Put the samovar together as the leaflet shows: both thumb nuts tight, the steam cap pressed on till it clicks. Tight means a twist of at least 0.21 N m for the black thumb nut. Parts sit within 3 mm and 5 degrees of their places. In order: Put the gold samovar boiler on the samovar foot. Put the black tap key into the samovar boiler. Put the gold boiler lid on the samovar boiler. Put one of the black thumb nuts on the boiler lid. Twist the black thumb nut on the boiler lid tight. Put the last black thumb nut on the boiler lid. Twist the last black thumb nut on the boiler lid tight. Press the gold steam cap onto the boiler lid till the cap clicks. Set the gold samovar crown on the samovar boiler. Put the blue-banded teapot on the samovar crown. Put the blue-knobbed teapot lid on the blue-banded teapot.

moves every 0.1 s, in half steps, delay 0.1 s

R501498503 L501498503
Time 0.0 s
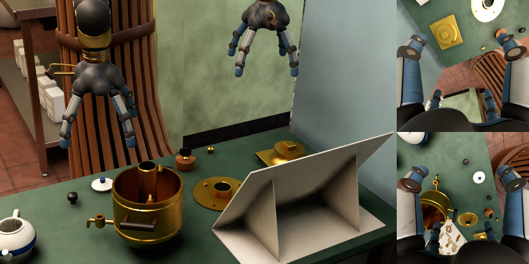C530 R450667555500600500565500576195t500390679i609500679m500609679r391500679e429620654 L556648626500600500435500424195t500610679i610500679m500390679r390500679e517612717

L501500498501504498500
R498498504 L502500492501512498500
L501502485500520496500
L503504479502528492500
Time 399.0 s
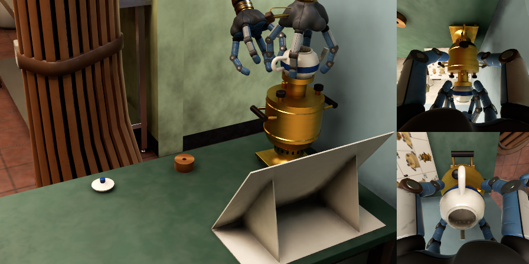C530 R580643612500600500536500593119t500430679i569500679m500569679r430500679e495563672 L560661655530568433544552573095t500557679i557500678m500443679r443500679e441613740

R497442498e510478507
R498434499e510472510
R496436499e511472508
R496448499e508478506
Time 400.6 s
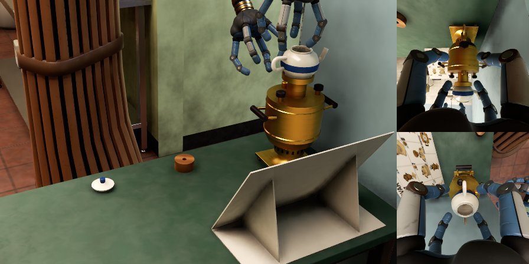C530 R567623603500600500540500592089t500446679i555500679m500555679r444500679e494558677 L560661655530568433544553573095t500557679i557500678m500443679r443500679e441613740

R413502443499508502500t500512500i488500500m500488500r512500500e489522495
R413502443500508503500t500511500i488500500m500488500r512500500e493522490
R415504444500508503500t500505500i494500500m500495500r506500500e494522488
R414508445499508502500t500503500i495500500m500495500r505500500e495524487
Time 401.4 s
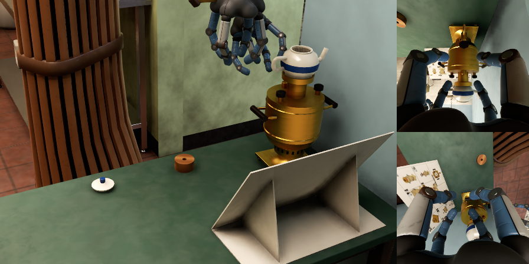C530 R531628580500600500551500586047t500467678i533500678m500533678r466500677e488569674 L560661655530568433544553573095t500557679i557500678m500443679r443500679e441613740

R431556463499512502500t500497501i505500502m500504502r497500502e486532482
R435562463499512502500t500497501i505500502e486532482
R438566463500512500500t500496502e486532478
R439568461500512500500e487532476
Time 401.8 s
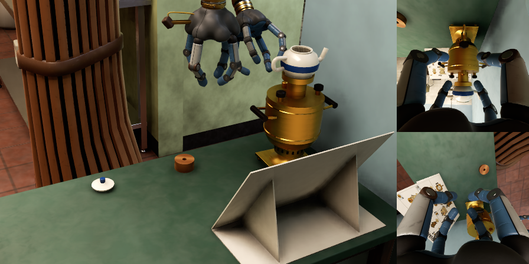C530 R516640572500600500558500581046t500467678i532500678m500532678r467500678e485576670 L560661655530568433544553573095t500557679i557500678m500443679r443500679e441613740

R436570462500512500500e486532475
R432572464500512500500e485532477
R431572465500512500500e485530477
R436570466498512499500e486530475
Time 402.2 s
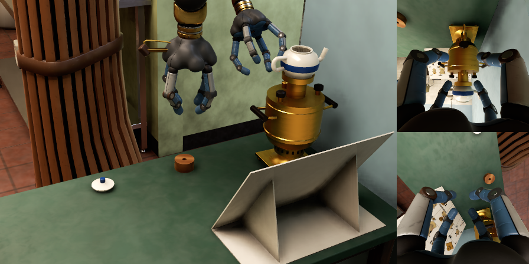C530 R503656564500600501566500575049t500465679i534500678m500534678r466500678e482583665 L560661655530568433544552573095t500557679i557500678m500443679r443500679e442613740

R437568465498512499500e487528471
R435568463499512502500e487530466
R437568465499512502500e487530466
R436570466498510499500e486530465
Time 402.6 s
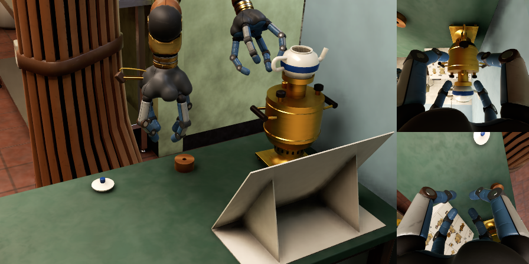C530 R489672556500600500572500569049t500465679i534500678m500534678r466500678e479590658 L560661655530568433544552573095t500557679i557500678m500443679r443500679e442613740

R434570468498510499500
R433570467500512500500
R434568465500512500500
R437566467498512499500
